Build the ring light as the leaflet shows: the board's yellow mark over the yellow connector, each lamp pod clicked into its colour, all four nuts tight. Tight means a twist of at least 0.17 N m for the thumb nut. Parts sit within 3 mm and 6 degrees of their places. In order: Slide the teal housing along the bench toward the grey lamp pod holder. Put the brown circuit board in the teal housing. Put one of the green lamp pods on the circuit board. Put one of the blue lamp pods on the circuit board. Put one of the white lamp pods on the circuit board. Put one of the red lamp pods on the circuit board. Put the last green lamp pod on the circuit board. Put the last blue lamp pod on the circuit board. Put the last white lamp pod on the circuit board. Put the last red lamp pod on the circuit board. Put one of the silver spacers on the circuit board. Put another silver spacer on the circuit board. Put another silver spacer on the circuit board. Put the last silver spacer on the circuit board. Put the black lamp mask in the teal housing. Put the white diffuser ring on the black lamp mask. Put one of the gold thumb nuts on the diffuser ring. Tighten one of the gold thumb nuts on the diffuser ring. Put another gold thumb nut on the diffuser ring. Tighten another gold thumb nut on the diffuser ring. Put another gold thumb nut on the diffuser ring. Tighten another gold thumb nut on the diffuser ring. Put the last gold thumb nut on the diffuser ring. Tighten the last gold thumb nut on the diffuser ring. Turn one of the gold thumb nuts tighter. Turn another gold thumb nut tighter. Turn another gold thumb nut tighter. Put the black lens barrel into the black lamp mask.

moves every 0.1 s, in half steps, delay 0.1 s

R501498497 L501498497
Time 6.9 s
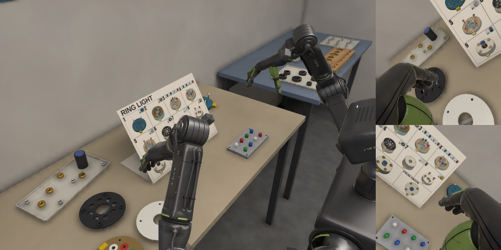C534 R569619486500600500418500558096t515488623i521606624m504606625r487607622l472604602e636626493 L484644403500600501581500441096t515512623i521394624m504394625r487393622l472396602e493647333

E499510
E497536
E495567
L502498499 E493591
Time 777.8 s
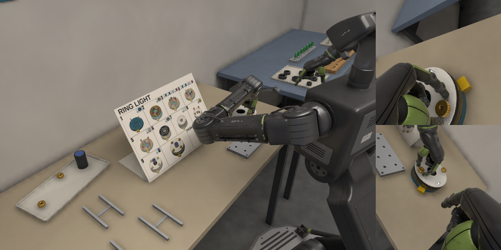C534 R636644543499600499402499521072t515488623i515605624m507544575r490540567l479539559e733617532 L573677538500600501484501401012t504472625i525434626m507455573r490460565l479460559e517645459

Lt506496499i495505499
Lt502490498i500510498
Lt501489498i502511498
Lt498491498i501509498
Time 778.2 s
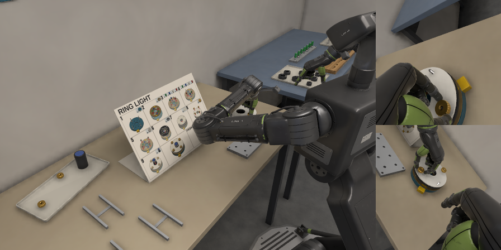C534 R636644543499600499402499521072t515488623i515605624m507544575r490540567l479539559e733617532 L573677538501600501484501401011t516471624i515435625m507455573r490460565l479460559e517645459

Li502509498
Lt496491498i503509498
Lt496490499i505510498
Lt495489499i505510498
Lt495488498i505511497
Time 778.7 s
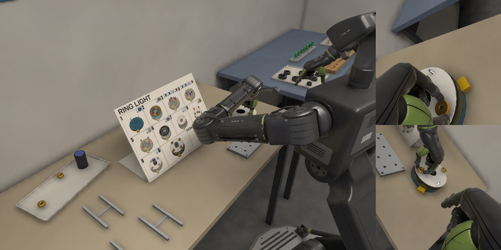C534 R636644542499600499402499521072t515488623i515605624m507544575r490540567l479539559e733617532 L574677538501600501484501401010t512471624i518437626m507455573r490460565l479460559e517645459

Lt496487498i503511497
Lt498487498i502511497
Li500510498
Lt496498499i504501500
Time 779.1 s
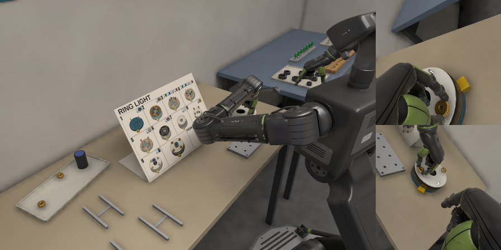C534 R636644542499600499402499521072t515488623i515605624m507544575r490540567l479539559e733617532 L574677538501600501484501401004t504467625i526441625m507455573r490460565l479460559e517645459

Lt495501500i505498500
Lt496502500i504496500
Lt502505500i499493500
Lt510507500i491492500
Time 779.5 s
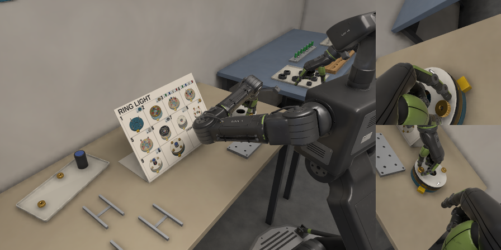C534 R636644543499600499402499521072t515488623i515605624m507544575r490540567l479539559e733617532 L573677538500600501484501401005t498467625i531440625m507455573r490460565l479460559e517645459

Lt515508500i485493500
Lt514504500i487497500
Lt508499499i493502500
Lt503492499i498508499
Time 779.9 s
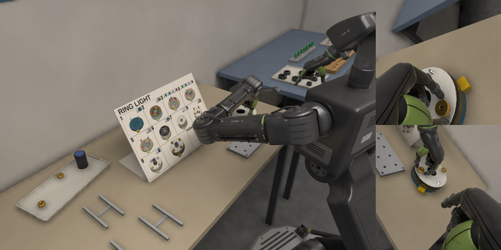C534 R636644542499600499402499521072t515488623i515605624m507544575r490540567l479539559e733617532 L573677538501600501484501401016t513475625i517432626m507455573r490460565l479460559e517645459

Lt501489498i501511498
Lt498491498i501510498
Li502509498
Lt497491498i503509498
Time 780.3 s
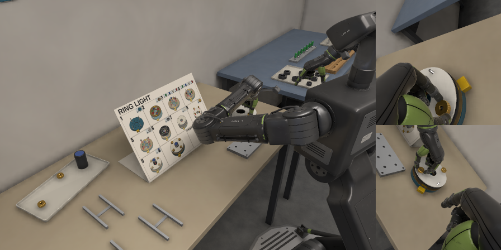C534 R636644543499600499402499521072t515488623i515605624m507544575r490540567l479539559e733617532 L574677538501600501484501401010t515471624i515436626m507455573r490460565l479460559e517645459

Lt496491499i504509498
Lt495490498i505510497
Lt495489498i505511497
Lt496488498i504511497
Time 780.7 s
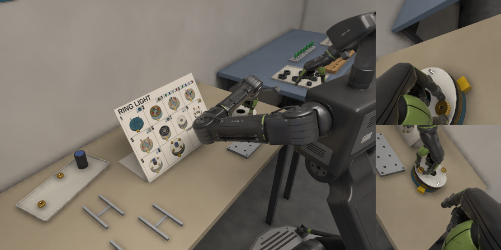C534 R636644542499600499402499521072t515488623i515605624m507544575r490540567l479539559e733617532 L574677538501600501484501401009t510470625i521437626m507455573r490460565l479460559e517645459

Lt498487499i503511498
Lt499487499i501511498
Lt496497500i503502500
Lt495500499i504498500
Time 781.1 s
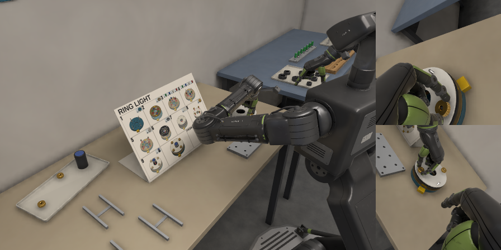C534 R636644542499600499402499521072t515488623i515605624m507544575r490540567l479539559e733617532 L574677538501600501484501401002t503466625i528443626m507455573r490460565l479460559e517645459

Lt495501499i504497500
Lt499504500i501495500
Lt507507500i494493500
Lt514508500i487492500
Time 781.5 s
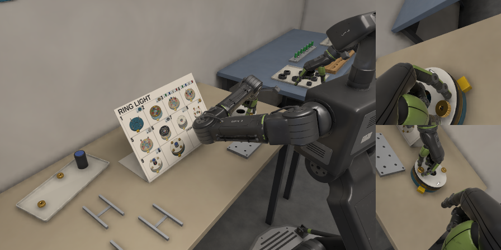C534 R636645543499600499402499521072t515488623i515605624m507544575r490540567l479539559e733617532 L573677538500600501484501401007t499468624i531439626m507455573r490460565l479460559e517645459

Lt515506500i485494500
Lt510502500i490499500
Lt505495499i496506499
Lt502490498i500511498
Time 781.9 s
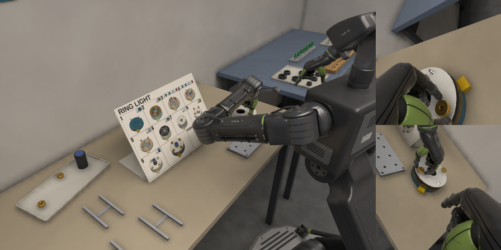C534 R636644542499600499402499521072t515488623i515605624m507544575r490540567l479539559e733617532 L574677538501600501484501401016t515474625i515432626m507455573r490460565l479460559e517645459

Lt501489498i501511498
Lt498491498
Li502509498
Lt497491498i504509498
Lt495490499i505510498
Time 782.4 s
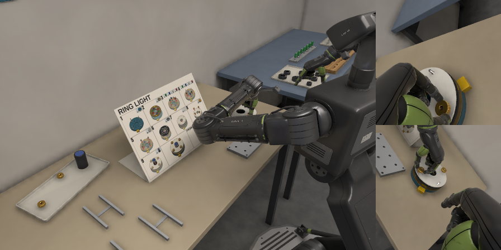C534 R636644542499600499402499521072t515488623i515605624m507544575r490540567l479539559e733617532 L574677538501600501484501401010t514471624i515436626m507455573r490460565l479460559e517645459

Lt495489499i506510498
Lt496488498i505511497
L499500497t497487498i504511497
Lt498487498i501511497
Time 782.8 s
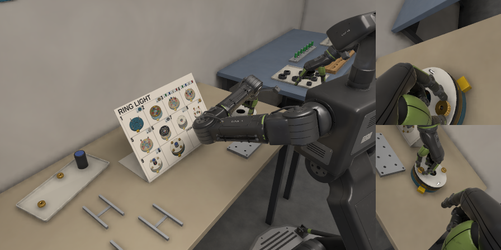C534 R636644542499600499402499521072t515488623i515605624m507544575r490540567l479539559e733617532 L574677538501600501484501401006t507468625i524439626m507455573r490460565l479460559e517645459

Li499510498
Lt496499500i503500501
Lt495501500i505497500
Lt497503500i503496500
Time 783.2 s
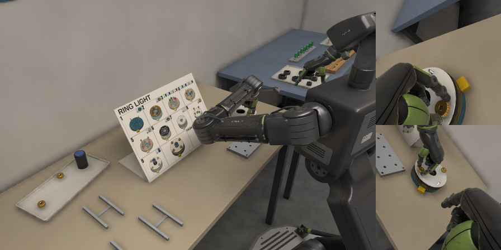C534 R636644542499600499402499521072t515488623i515605624m507544575r490540567l479539559e733617532 L574677538500600501484501401003t501466625i529442626m507455573r490460565l479460559e517645459

Lt503506500i497493500
Lt511508500i490492500
Lt516507500i486493500
Lt513503500i488497500
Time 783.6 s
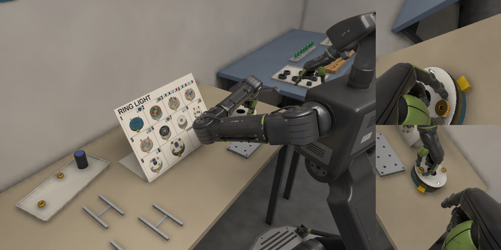C534 R636644543499600499402499521072t515488623i515605624m507544575r490540567l479539559e733617532 L573678538501600501484501401013t506472625i524434626m507455573r490460565l479460559e517645459

Lt508498499i494503499
Lt503492498i499509498
Lt501489498i501512498
Lt498491498
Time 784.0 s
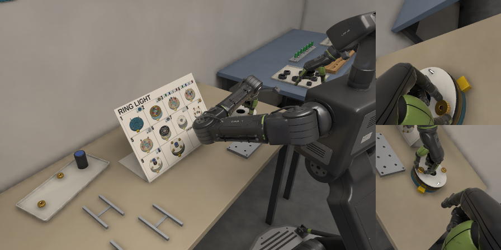C534 R636644543499600499402499521072t515488623i515605624m507544575r490540567l479539559e733617532 L573678538501600501484501401010t516471624i515436625m507455573r490460565l479460559e517645459

Lt497492498i502509498
Lt496491498i503509498
Lt496491498i505510497
Lt495490498i505510497
Lt495488498i505511497
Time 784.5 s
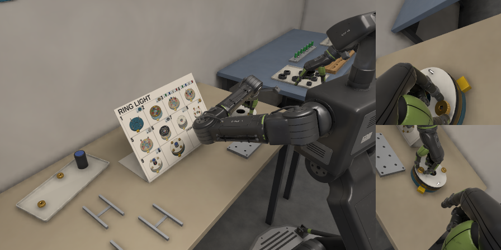C534 R636644542499600499402499521072t515488623i515605624m507544575r490540567l479539559e733617532 L574677538501600501484501401010t513471624i518436626m507455573r490460565l479460559e517645459

Lt496487499i504511498
Lt497487499i502511498
Li501511498
Lt496497500i503501500
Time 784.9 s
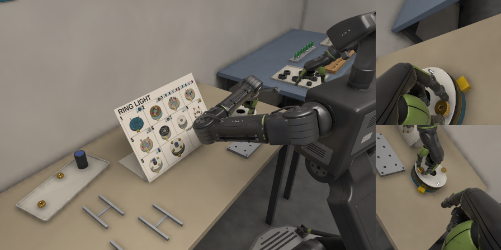C534 R636644542499600499402499521072t515488623i515605624m507544575r490540567l479539559e733617532 L574677538501600501484501401004t504467625i526441626m507455573r490460565l479460559e517645459

Lt495500500i505498500
Lt496502499i504496500
Lt501505499i500494500
Lt508508500i492492500
